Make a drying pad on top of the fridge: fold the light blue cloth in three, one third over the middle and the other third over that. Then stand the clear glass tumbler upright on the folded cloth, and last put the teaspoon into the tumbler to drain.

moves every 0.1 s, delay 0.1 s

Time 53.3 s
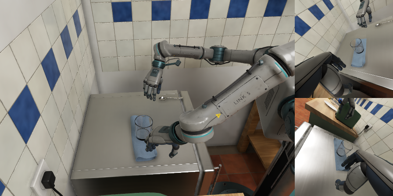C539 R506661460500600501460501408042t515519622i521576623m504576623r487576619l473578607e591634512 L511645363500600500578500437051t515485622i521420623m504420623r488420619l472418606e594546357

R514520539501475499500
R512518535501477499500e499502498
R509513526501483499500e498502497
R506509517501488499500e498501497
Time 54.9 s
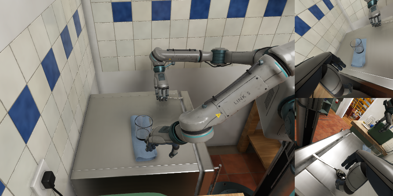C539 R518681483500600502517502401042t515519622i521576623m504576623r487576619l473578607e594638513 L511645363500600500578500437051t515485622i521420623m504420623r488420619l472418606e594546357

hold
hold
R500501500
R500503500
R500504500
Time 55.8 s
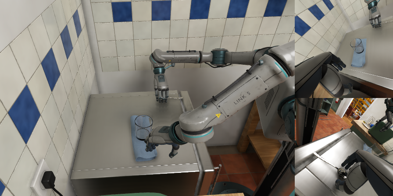C539 R518684483500600502517502401042t515519622i521576623m504576623r487576619l473578607e594639513 L511645363500600500578500437051t515485622i521420623m504420623r488420619l472418606e594546357

R500505500
R500500500
hold
hold
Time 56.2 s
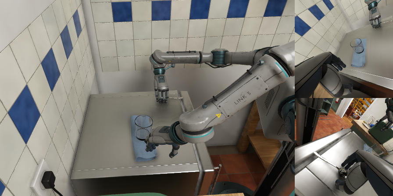C539 R518685483500600502517502401042t515519622i521576623m504576623r487576619l473578607e594639513 L511645363500600500578500437051t515485622i521420623m504420623r488420619l472418606e594546357

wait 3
Rt500502500i500497500m500499500r500499500l500499500
Rt500505500i500493500m500496500r500495500l500495501
Ri500493500
Rt500505500i500493500m500495500r500495500l500492500
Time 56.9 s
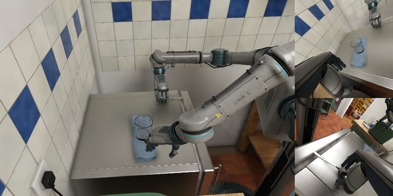C539 R518685483500600502517502401039t515520622i521573623m504575623r487575619l473577607e594639513 L511645363500600500578500437051t515485622i521420623m504420623r488420619l472418606e594546357

Rt500505500i500493500m500496500r500495500l500495500
Ri500493499m500496500r500495500l500496500
Rt499505500i500493499m500496500r500495500l500495500
Rt499505500i500495499m500496500r500495500l500495500
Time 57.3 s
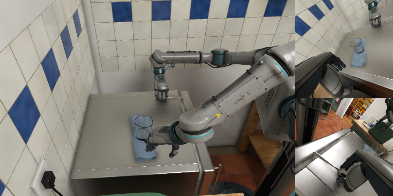C539 R518685483500600502517502401026t516526622i521564623m504570623r487568619l473569608e594639513 L511645363500600500578500437051t515485622i521420623m504420623r488420619l472418606e594546357

Rt500505499m500496500r500495500l500495500
Rt500506499m500496500r500495500l500495500
Rt500503500m500496500r500495500l500496500
Rt500499500m500496500r500495500l500495500
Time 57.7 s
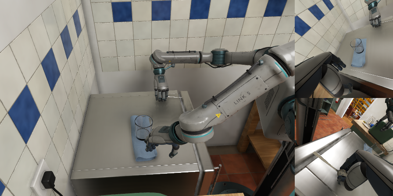C539 R518685483500600502517502401016t515531622i521560622m504565623r487562619l472563608e594639513 L511645363500600500578500437051t515485622i521420623m504420623r488420619l472418606e594546357

Rt500498500i500502500m500496500r500495500l500495500
Ri500505501m500496500r500495500l500495500
Rm500496500r500495500l500495499
Ri500504501m500495500r500495500
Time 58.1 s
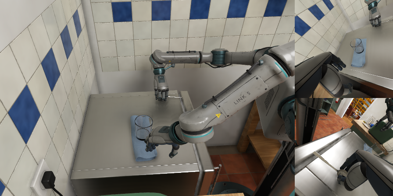C539 R518685483500600502517502401015t515531622i521561622m504560623r487556620l472557608e594639513 L511645363500600500578500437051t515485622i521420623m504420623r488420619l472418606e594546357

Rm500495500
Rm500495500
Rt500502500i500499500r500501500l500502501
Rt501513496i499491498m500498498r500502500
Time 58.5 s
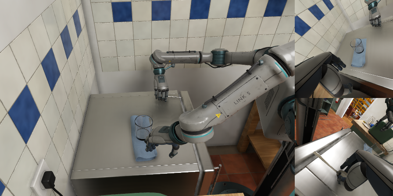C539 R518685483500600502517502401015t515530622i521565623m504555623r487551620l472554607e594639513 L511645363500600500578500437051t515485622i521420623m504420623r488420619l472418606e594546357

Rt503525491i499484496m501495497l500501500
Rt504530486i499482495m501493496l500499500
Rt502520490m501492496
Rt502518491i500486495m500490495r500498500l500498500
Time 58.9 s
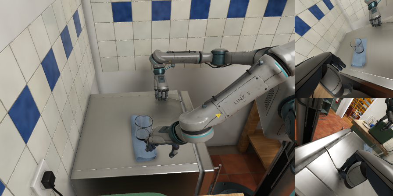C539 R518685483500600502517502401000t516543619i521557622m505553622r487553620l472555607e594639513 L511645363500600500578500437051t515485622i521420623m504420623r488420619l472418606e594546357

Rt502519491i500485495m500488495r500497500l500497499
hold
Rr500498500
hold
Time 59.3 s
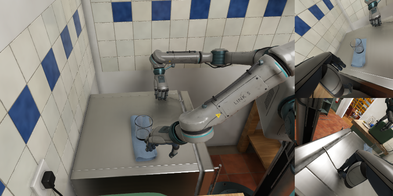C539 R518685483500600502517502401000t517542619i522555621m502551622r487551620l472552606e594639513 L511645363500600500578500437051t515485622i521420623m504420623r488420619l472418606e594546357

R500497500t501521489
R500494500500499501500
R499486498500499504500
R497476494500499507500
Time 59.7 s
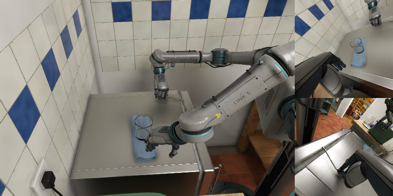C539 R518684483499600502517502402000t517542620i523555621m502550622r487550620l472552606e594639513 L511645363500600500578500437051t515485622i521420623m504420623r488420619l472418606e594546357

R494467487501498511500
R489462478501497515500
R485460470501496516500t501521490m503489494
R481460464500496517500
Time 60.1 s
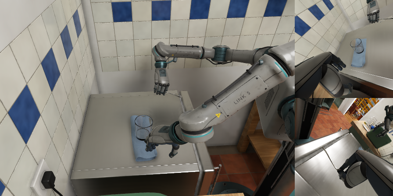C539 R514671477483599503519506402000t517542620i523555621m502550622r487550620l472552606e596635516 L511645363500600500578500437051t515485622i521420623m504420623r488420619l472418606e594546357

R478463461500497517500
R478463460501497517500
R479464460501497517500
R479464459500496518500e486487489
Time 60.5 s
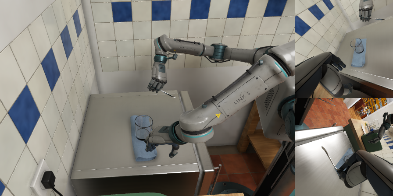C539 R504654461459591503522513403000t517542620i523555621m504551622r487550620l472552606e590631512 L511645363500600500578500437051t515485622i521420623m504420623r488420619l472418606e594546357

R479468458500496520500e486492487
R479473455501496522500e487498485
R480480452501495524500e488506483
R481486449501495527500t500520490e489513481
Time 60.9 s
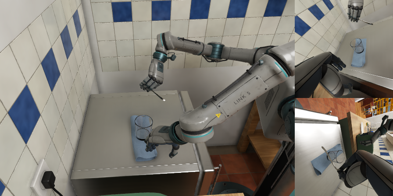C539 R494639442435576501523521405000t517542620i523555621m504551622r487550620l472552606e584627506 L511645363500600500578500437051t515485622i521420623m504420623r488420619l472418606e594546357

R483491451501495526500e491516481
R485492457501495523500e492513482
R489495467500496518500e494511485
R493498478500498512500e497509490
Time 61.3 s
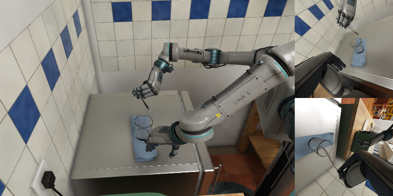C539 R486632421412547496520531407000t517542620i523555621m504551622r487550620l472552606e579632498 L511645363500600500578500437051t515485622i521420623m504420623r488420619l472418606e594546357

R496500488500499507500
R498500496500499503500
hold
hold
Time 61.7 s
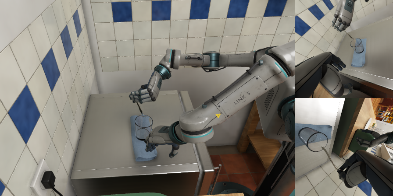C539 R483631415407536494519534408000t517542620i523555621m504551622r487550620l472552606e578634495 L511645363500600500578500437051t515485622i521420623m504420623r488420619l472418606e594546357

R501506501500502501500
R501513500500504501500i497486495m501487493
R503523500500508501500
R503530500500510501500e507519499
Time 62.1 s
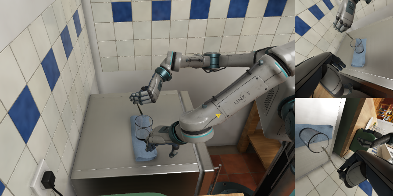C539 R483634415406535497516534407000t517542620i522555621m504551622r487550620l472552606e579636495 L511645363500600500578500437051t515485622i521420623m504420623r488420619l472418606e594546357

R504534500500510501500
R504532499500509501500t499520490i500487495m500489493
R503528500500506501500
R503522500500503500500e506513498
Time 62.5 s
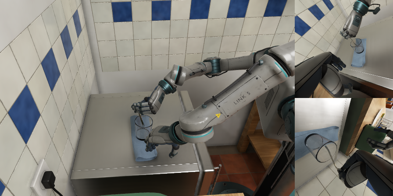C539 R485647416407534511502534406000t517541620i519555621m505550622r487550620l472552606e582643495 L511645363500600500578500437051t515485622i521420623m504420623r488420619l472418606e594546357

R502518501t498520490m499490494e506512499
R502516500
R502513500
R501508500
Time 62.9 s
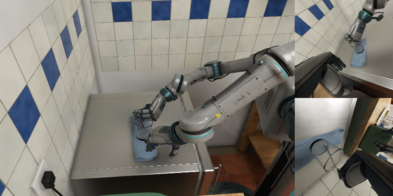C539 R486656416407534513499534406000t518541620i519555621m508551622r487550620l472552606e584648495 L511645363500600500578500437051t515485622i521420623m504420623r488420619l472418606e594546357

hold
hold
R500501500t496520490i501488496
hold
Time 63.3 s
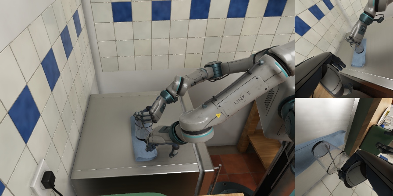C539 R486658416407534513499534406000t518541620i519555621m508550622r487550620l472552606e584649495 L511645363500600500578500437051t515485622i521420623m504420623r488420619l472418606e594546357

Rt497516493i500491497m497492496l501498500
Rt499505498i499497499m499497499l500500501
Rt500499500i499501500m501501500r500501500l500501500
Rt501497500i499503501m503503500r500504500l498505501
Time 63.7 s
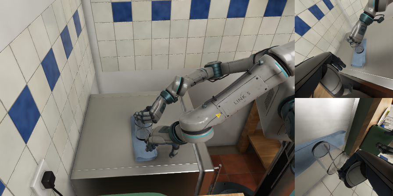C539 R486658416407534513499534406000t517541620i520555621m506551623r487550620l472551606e584649495 L511645363500600500578500437051t515485622i521420623m504420623r488420619l472418606e594546357

Rt500496500i499505501m502505500r500507500l499505500
Rt499482500i500514501m502516500r500520500l498515501
Rt498475501i500519502m500522501r500527500l499523500
Rt498481501i501516501m499519501l500519500
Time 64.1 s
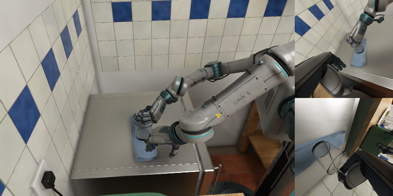C539 R486658416407534513499534406009t517534621i519560622m508557623r487558620l471558608e584649495 L511645363500600500578500437051t515485622i521420623m504420623r488420619l472418606e594546357

Ri501511500m497514500l502514499
Ri501509499m498508499l502508499
Ri501507499
Ri501506499m498503500
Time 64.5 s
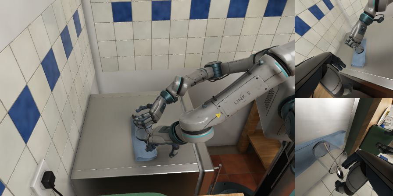C539 R486658416407534513499534406047t515516622i520577623m506578623r487580620l471579607e584649495 L511645363500600500578500437051t515485622i521420623m504420623r488420619l472418606e594546357

Rm498501500
hold
Ri502502500
R500501500500500500500
hold
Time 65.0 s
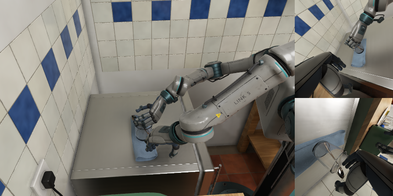C539 R486658416407534513499533406050t515515622i521581622m504580623r487580620l472582606e584649495 L511645363500600500578500437051t515485622i521420623m504420623r488420619l472418606e594546357

hold
R501500500i501502501
R505497500
R510492499
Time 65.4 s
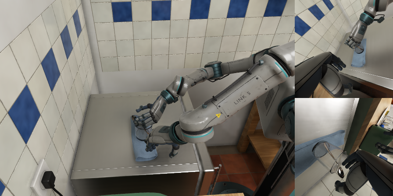C539 R487658416407534513499533406050t515515622i521581623m504580623r487580620l472582606e585649495 L511645363500600500578500437051t515485622i521420623m504420623r488420619l472418606e594546357

R520482497i501500500
R529474495i500498500e503497507
R537470493i499498500e503498506
R541469492e501496505
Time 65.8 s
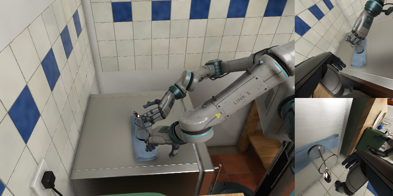C539 R497649414407534513499533406050t515515622i522581623m504580623r487580620l472582606e586648498 L511645363500600500578500437051t515485622i521420623m504420623r488420619l472418606e594546357

R541469492e498493503
R538472493e497492502
R529480495
R518487496
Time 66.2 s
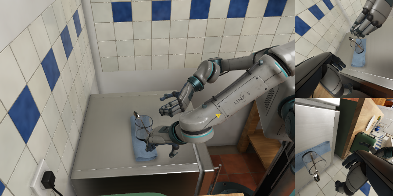C539 R514637411407534513499533406050t515515622i521580623m504580623r487580620l472582606e585646499 L511645363500600500578500437051t515485622i521420623m504420623r488420619l472418606e594546357

R508494498
R502498499
hold
hold
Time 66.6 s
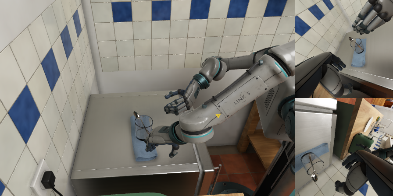C539 R517635410407534513499533406050t515515622i521580623m504580623r487580620l472582606e585644500 L511645363500600500578500437051t515485622i521420623m504420623r488420619l472418606e594546357

hold
hold
hold
hold
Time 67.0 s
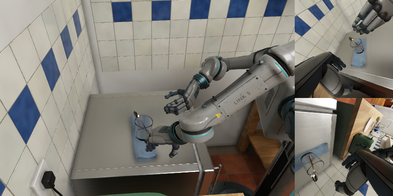C539 R517635410407534513499533406050t515515622i521580623m504580623r487580620l472582606e585644500 L511645363500600500578500437051t515485622i521420623m504420623r488420619l472418606e594546357

hold
hold
hold
hold
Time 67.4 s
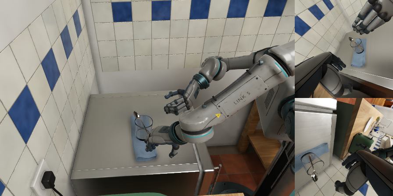C539 R517635410407534513499533406050t515515622i521580623m504580623r487580620l472582606e585644500 L511645363500600500578500437051t515485622i521420623m504420623r488420619l472418606e594546357

done
